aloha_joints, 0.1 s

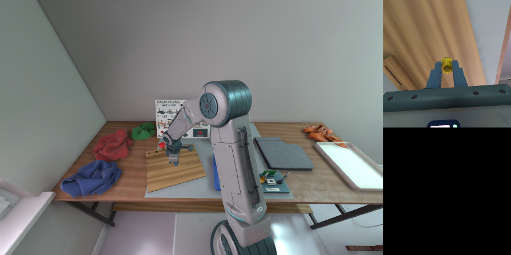R joints -17 30 20 119 -18 34 -40, 423 241 905, 0 0 -100, -100 1 0, 19. Torso joints 536. Base. Head 0 42. Camera 7 151 1554, 74 0 -67, 0 -100 0
[-0.295, 0.523, 0.351, 2.074, -0.314, 0.593, -0.693, 0.17, 0.536, 0.000, 0.000, 0.000, 0.002, 0.734]

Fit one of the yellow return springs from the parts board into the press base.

[-0.176, 0.443, 0.375, 2.164, -0.289, 0.583, -0.798, 0.00, 0.536, 0.000, 0.000, 0.000, 0.003, 0.734]
